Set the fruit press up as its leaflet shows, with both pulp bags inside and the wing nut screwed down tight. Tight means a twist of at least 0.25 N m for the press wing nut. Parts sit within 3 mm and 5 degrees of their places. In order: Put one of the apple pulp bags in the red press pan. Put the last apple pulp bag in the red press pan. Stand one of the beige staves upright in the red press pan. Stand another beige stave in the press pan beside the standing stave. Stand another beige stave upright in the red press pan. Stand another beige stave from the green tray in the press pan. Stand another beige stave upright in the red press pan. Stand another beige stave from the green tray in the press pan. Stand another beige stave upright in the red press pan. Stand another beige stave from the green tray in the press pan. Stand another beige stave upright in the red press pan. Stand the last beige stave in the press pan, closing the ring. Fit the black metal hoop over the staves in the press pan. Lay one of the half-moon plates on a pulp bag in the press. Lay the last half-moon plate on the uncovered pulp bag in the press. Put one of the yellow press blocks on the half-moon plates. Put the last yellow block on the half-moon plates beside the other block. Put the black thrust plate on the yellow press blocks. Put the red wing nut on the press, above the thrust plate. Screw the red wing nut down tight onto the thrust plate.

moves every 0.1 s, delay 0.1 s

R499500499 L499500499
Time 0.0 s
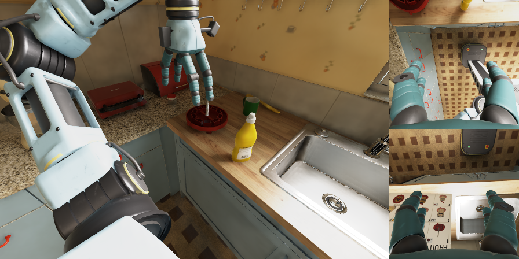C538 R621550221500600500439500579112t519434631i519566631m481566631r481434631e582510157 L494537339500600500561500421112t519566631i519434631m481434631r481566631e429518322 E552538

R499497499 L499497499
R499491499e500491501 L499491499e500491500
R499481499e500482501 L499481499e501482500
R499472499e500474501 L499472499e501473499
R499467499e500471502 L499467499e502469499
R499467499e500470502 L499467499e502469499
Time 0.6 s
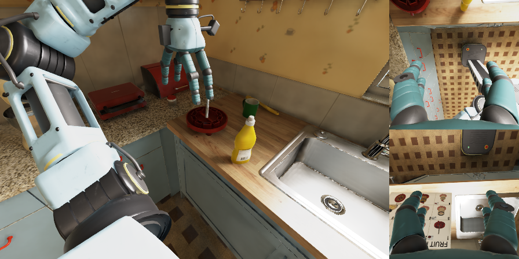C538 R621549221500600500439500579112t519434631i519566631m481566631r481434631e582509157 L494536339500600500561500421112t519566631i519434631m481434631r481566631e429517322 E552538

R499470499e500471501 L499469499e501470499
R500472499e500472501 L499471499e500471500
R500472499e500472500 L499472499e500472500
R499476499e501473499 L499476499e499474501
R499483499e501479498 L499484499e498481502
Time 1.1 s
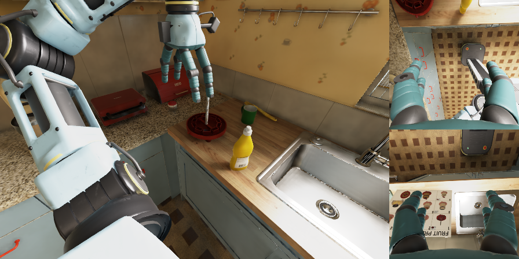C538 R621548221500600500439500579112t519434631i519566631m481566631r481434631e582509157 L494535339500600500561500421112t519566631i519434631m481434631r481566631e429516321 E552538

hold
R499497499
hold
hold
hold
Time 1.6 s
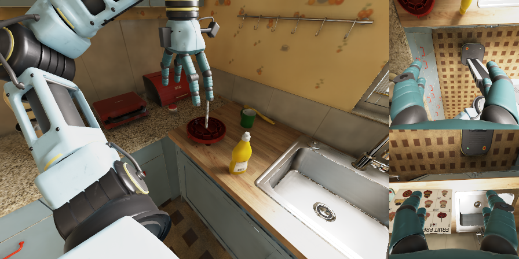C538 R621550221500600500439500579112t519434631i519566631m481566631r481434631e582510157 L494537339500600500561500421112t519566631i519434631m481434631r481566631e429518322 E552538

L498500500500497499500
L496503502499492499500
L492508505498484498500
L490514508497475497500
L488520510495467497500
L489527510493460497500e487530509
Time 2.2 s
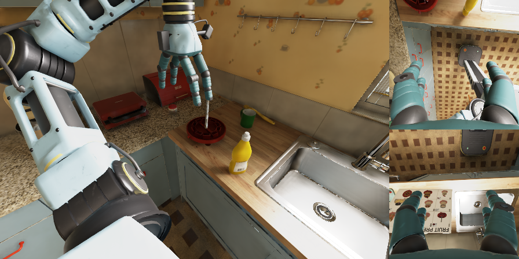C538 R621550221500600500439500579112t519434631i519566631m481566631r481434631e582510157 L492539341502600498572497431112t519566631i519434631m481434631r481566631e427520323 E552538

L491533509491454498500e488536511
L497538507489450499500e492540514
L504541504488447501500e497544517
L513543499487445503500e504545520
L522543493487446505500e512544523
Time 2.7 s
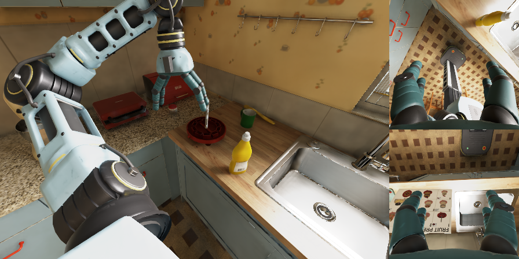C538 R621550221500600500439500579112t519434631i519566631m481566631r481434631e583510157 L490552344510599489599489487112t519566631i519434631m481434631r481566631e423535327 E552538

L530542486488447507500e519541525
L537538480490449510500e528538526
Re499499500 L541533475492452512500e535531527
L543528470496455512500e540524525
Re500499502 L542522468500458512500e542514523
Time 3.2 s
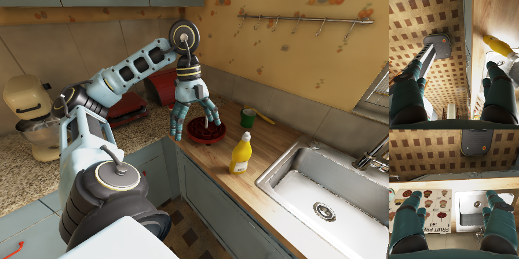C538 R621550221500600500439500579112t519434631i519566631m481566631r481434631e583510157 L502569340511597480582502557112t519566631i519434631m481434631r481566631e430551336 E552538

Re500500500 L539518466503460512500e543506520
Re501501500 L535514467505463510500e542499517
L529511470507467509500e538494513
L523509474509471507500e534490509
L517507478509475505500e527489507
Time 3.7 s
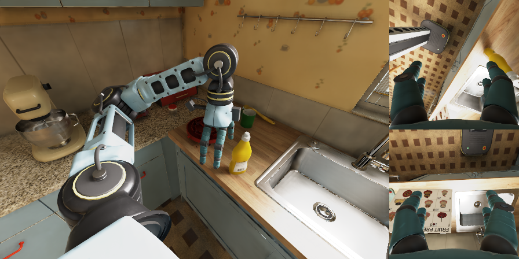C538 R621550221500600500439500579112t519434631i519566631m481566631r481434631e582510156 L517577328504599488540509591112t519566631i519434631m481434631r481566631e446554344 E552538

L512505483508480503500e522489504
L508503488506486502500
L504502493504491501500
hold
hold
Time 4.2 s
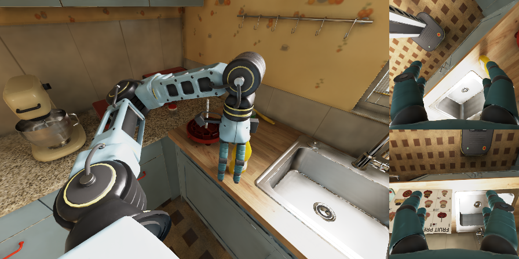C538 R621550221500600500439500579112t519434631i519566631m481566631r481434631e582510157 L523578321500600499514501599112t519566631i519434631m481434631r481566631e455550346 E552538

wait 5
L499499499
hold
hold
hold
R500499496
R501500490501500500500
R503500481503501499500e495505485
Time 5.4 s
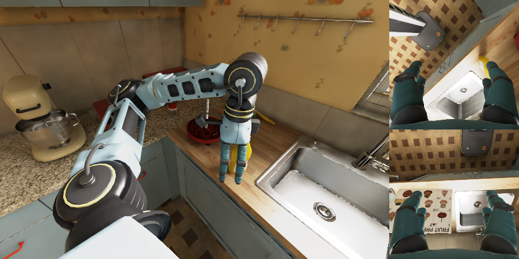C538 R621550221500600500439500579112t519434631i519566631m481566631r481434631e582510156 L523578321500600500513500599112t519566631i519434631m481434631r481566631e456550346 E552538

R505502472504501499500e492508477
R506504465506501500500e489513471 L498499498
R505509460508499501500e489520466
R503515459510497502500e489528463
R500522462511494502500e491536462
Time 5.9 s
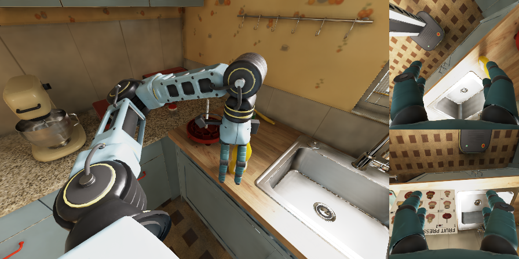C538 R624552209500600508439494579112t519434631i519566631m481566631r481434631e579514147 L523579321500600500513500599112t519566631i519434631m481434631r481566631e455550346 E552538

R496529470512490503500e494544464
R492534482514485503500e499550470
R487538498515480503500e505554478
R481539515515474502500e512555488
R476536532514468501500e520555498
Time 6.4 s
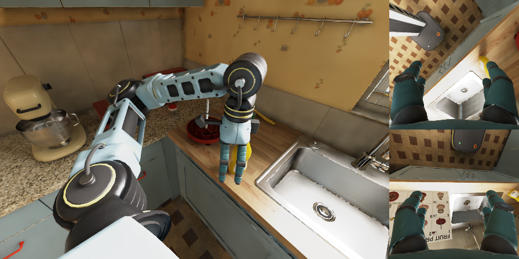C538 R622564201493596527427477564112t519434631i519566631m481566631r481434631e577532133 L523579321500600500513500599112t519566631i519434631m481434631r481566631e455550347 E552538

R469531546513463498500e527551508
R464524556512460496500e533548520
R459516560511458493500e535538528 Le500500499
R456510560509457490500
R455505555506458487500e536523540
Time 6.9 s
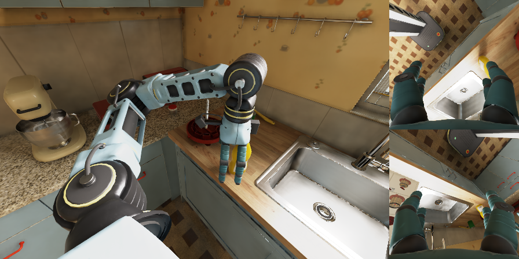C538 R609575220480591535405473516112t519434631i519566631m481566631r481434631e587552136 L523579321500600500513500599112t519566631i519434631m481434631r481566631e455550347 E552538

R455502549504460486500
R458500541502463485500
R462500532500467486500
R468500524500473487500e517486529
R474501517499478489500e506462511 Le502503500
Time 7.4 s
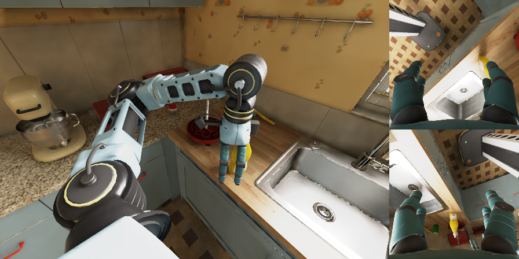C538 R593577237481594528407492464112t519434631i519566631m481566631r481434631e600561153 L522579321500600500513500599112t519566631i519434631m481434631r481566631e455550346 E552538

R482501510499484491500e502462503 Le499500500
R489500504e500476502
R494500501500496498500e500491500
L500500499
hold
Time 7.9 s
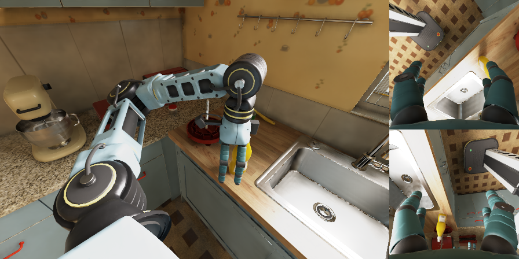C538 R587577241485596523415500448112t519434631i519566631m481566631r481434631e602550157 L523579321500600500513500599112t519566631i519434631m481434631r481566631e456550346 E552538

hold
hold
R499499499
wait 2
R499499499
hold
R498499498
hold
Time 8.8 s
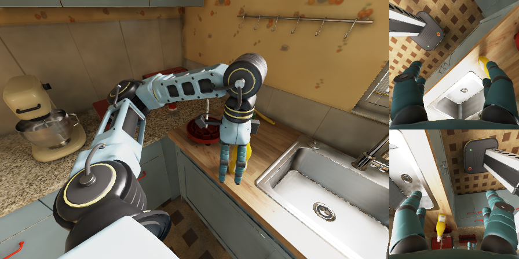C538 R587577241485596523415499448112t519434631i519566631m481566631r481434631e602550157 L523579321500600500513500599112t519566631i519434631m481434631r481566631e455550346 E552538

hold
hold
hold
B500499500
B499496501
B499493503
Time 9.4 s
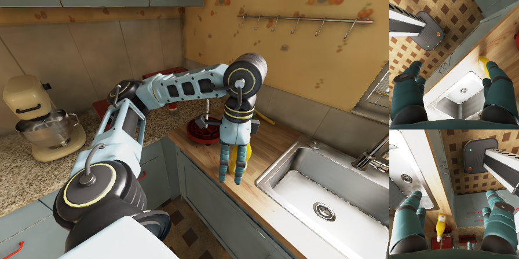C538 R587576241485596523415500448112t519434631i519566631m481566631r481434631e602550157 L523579321500600500513500599112t519566631i519434631m481434631r481566631e456550346 E552538

B498489504
B497485505
B496481507
B496477508
B496474509
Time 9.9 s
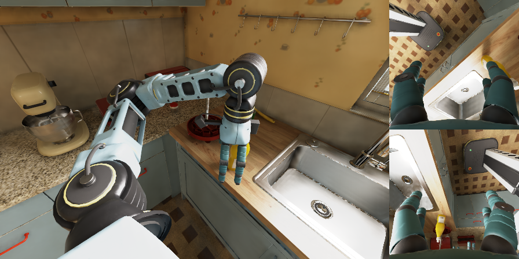C538 R587576241485596523415500448112t519434631i519566631m481566631r481434631e601550157 L523579321500600500513500599112t519566631i519434631m481434631r481566631e455550347 E552538

B495470510
B494467512
B494463513
B493460514
B492457515
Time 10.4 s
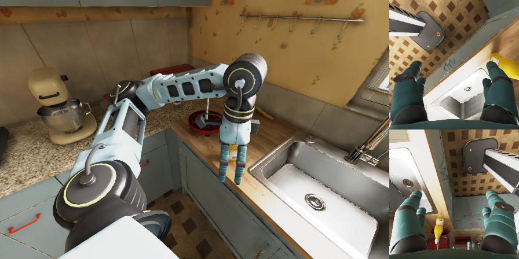C539 R587576241485596523415500448112t519434631i519566631m481566631r481434631e601550158 L523579321500600500513500599112t519566631i519434631m481434631r481566631e455550348 E552538

B492454516
B492451517
B492448518
B491445519
B490443520
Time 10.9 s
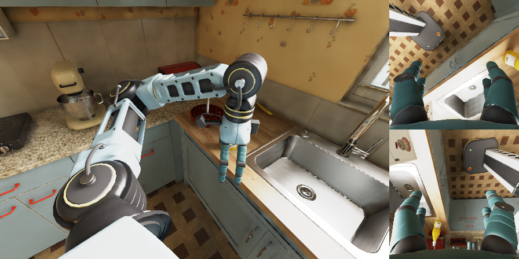C538 R587576241485596523415500448112t519434631i519566631m481566631r481434631e600550158 L523579321500600500513500599112t519566631i519434631m481434631r481566631e455550349 E552538

B490440521
B490438522
B490436522
B489435523
B489433523
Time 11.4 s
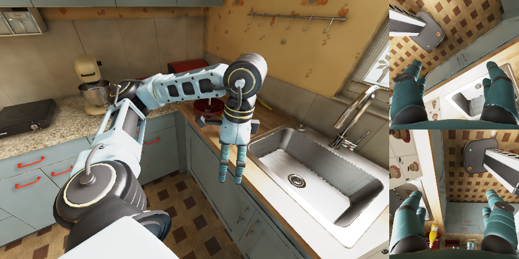C538 R587576241485596523415500448112t519434631i519566631m481566631r481434631e600550159 L523579321500600500513500599112t519566631i519434631m481434631r481566631e455550350 E552538

B489431524
B488429525
B488428525
B488427525
B489427525
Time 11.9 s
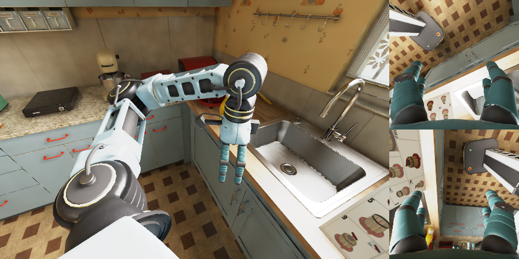C538 R587576241485596523415500448112t519434631i519566631m481566631r481434631e600550159 L523579321500600500513500599112t519566631i519434631m481434631r481566631e455550350 E552538

B488426526
B488426526
B488426526
R499499499 B488426526
B488425526
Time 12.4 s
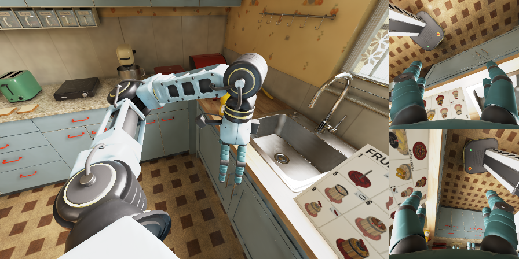C538 R587576241485596523415500448112t519434631i519566631m481566631r481434631e599550159 L523579321500600500513500599112t519566631i519434631m481434631r481566631e455550350 E552538

B488426526
B488427525
B489428525
B489428525
B489430525
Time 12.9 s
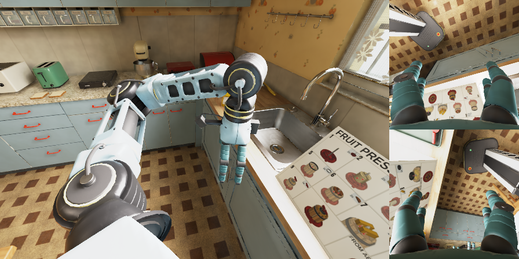C538 R587576241485596523415500448112t519434631i519566631m481566631r481434631e599550160 L523579321500600500513500599112t519566631i519434631m481434631r481566631e455550350 E552538

B488431524
B489433523
B489434523
B490436522
B490439522
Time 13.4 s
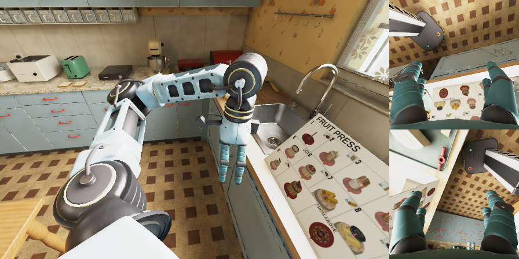C538 R587576241485596523415500448112t519434631i519566631m481566631r481434631e600550159 L523579321500600500513500599112t519566631i519434631m481434631r481566631e455550350 E552538

B490441521
B490443520
B491446519
B492449518
B492451517
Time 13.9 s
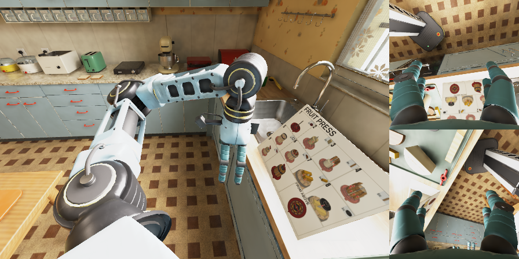C538 R587576241485596523415500448112t519434631i519566631m481566631r481434631e600550159 L523579321500600500513500599112t519566631i519434631m481434631r481566631e455550350 E552538

B492454516
B493457515
B493460514
B494464512
B494468511
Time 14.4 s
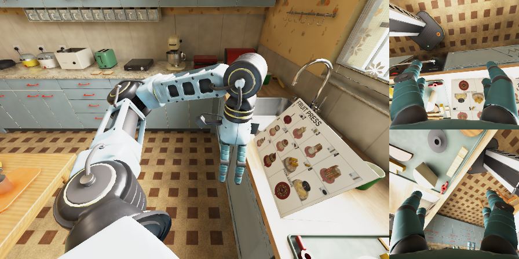C538 R587576241485596523415499448112t519434631i519566631m481566631r481434631e600550158 L523579321500600500513500599112t519566631i519434631m481434631r481566631e455550349 E552538

B495471510
B495474509
B496478508
B497482507
B498485505
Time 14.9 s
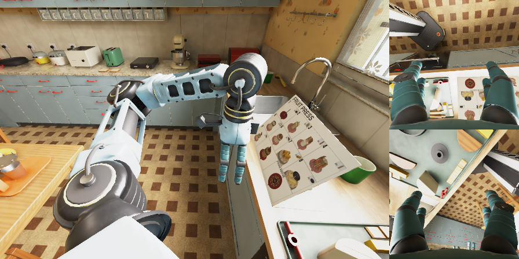C538 R587576241485596523415500448112t519434631i519566631m481566631r481434631e601550158 L523579321500600500513500599112t519566631i519434631m481434631r481566631e455550348 E552538

B498489504
B498493502
hold
hold
hold
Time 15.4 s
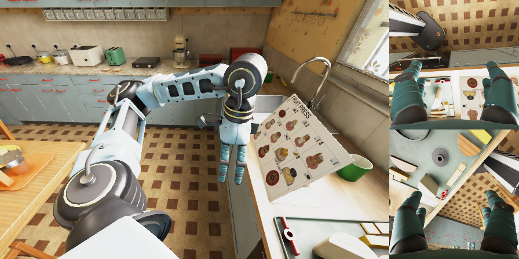C538 R587576241485596523415500448112t519434631i519566631m481566631r481434631e602550157 L523579321500600500513500599112t519566631i519434631m481434631r481566631e455550347 E552538

hold
hold
hold
hold
hold
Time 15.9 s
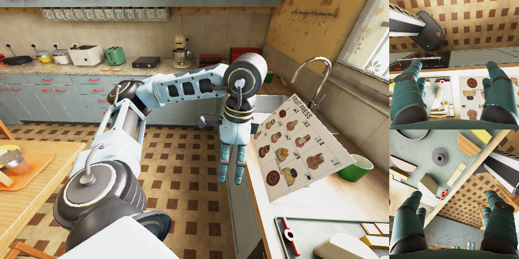C538 R587576241485596523415499448112t519434631i519566631m481566631r481434631e602550157 L523579321500600500513500599112t519566631i519434631m481434631r481566631e455550346 E552538

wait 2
E490500
E469500
E439501
E408501
E380501
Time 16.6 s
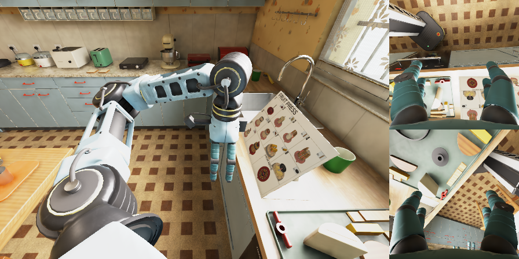C538 R585576250483596522421500439112t519434631i519566631m481566631r481434631e609550168 L513579323500600500502500600112t519566631i519434631m481434631r481566631e444550341 E546539

E358502
E343502
E337502
E338502
E348502
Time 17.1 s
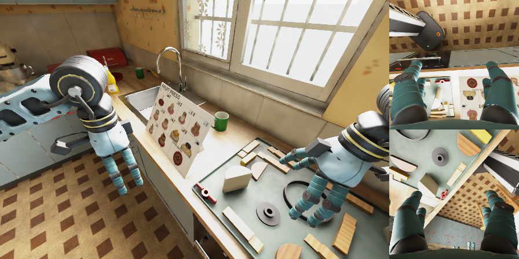C539 R549576302473596505482500402112t519434631i519566631m481566631r481434631e622550257 L447579308500600500435500576112t519566631i519434631m481434631r481566631e383550275 E504539

E366501
E391501
E422501
E455501
hold
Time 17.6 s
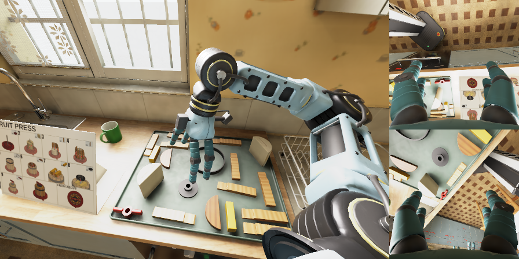C539 R492576317476596486548500412112t519434631i519566631m481566631r481434631e577549328 L410578257500600500401500517112t519566631i519434631m481434631r481566631e381550191 E465539

hold
hold
hold
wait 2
R506502505
R512505514500501500500
